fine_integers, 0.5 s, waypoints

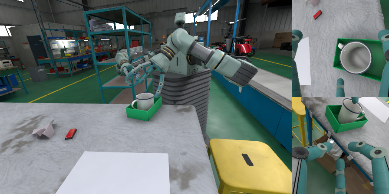R 475 40 953, 17 86 -48, 96 -25 -11, 35, tips 0 -26 146, 22 13 146, -22 13 146. L 542 273 995, 68 -23 -70, -43 -89 -12, 142, tips 0 82 147, 71 -41 146, -71 -41 147. Camera 848 782 1169, -49 -79 -37, -83 55 -8
47548,3960,95293,-18128,-13057,-9612,3518,0,-2604,14641,2200,1261,14650,-2202,1260,14649,54186,27300,99504,27480,-7074,11913,14210,0,8194,14658,7119,-4116,14631,-7126,-4126,14681

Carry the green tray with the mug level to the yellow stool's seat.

47558,4016,95278,-18139,-13029,-9562,3534,0,-2557,14613,2260,1311,14620,-2261,1309,14620,54495,27352,99764,29812,-4388,6922,14210,0,8211,14658,7111,-4118,14637,-7119,-4128,14686
